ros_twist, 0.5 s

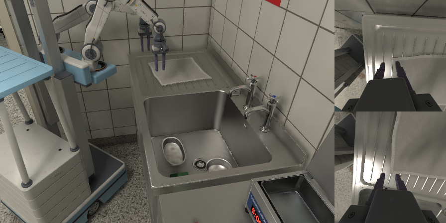R 501 -477 999, 0 0 -100, 81 -59 0, 30. L 679 -235 998, 0 0 -100, 81 -59 0, 30. Camera -614 -1267 1690, 67 45 -59, 56 -83 1

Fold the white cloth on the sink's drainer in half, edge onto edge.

right_twist: {linear: {x: 0.001, y: -0.042, z: -0.135}, angular: {x: 0.01, y: -0.01, z: -0.02}}
right_gripper: {position: 0.030}
left_twist: {linear: {x: 0.002, y: -0.052, z: -0.135}, angular: {x: -0.02, y: -0.01, z: -0.02}}
left_gripper: {position: 0.030}
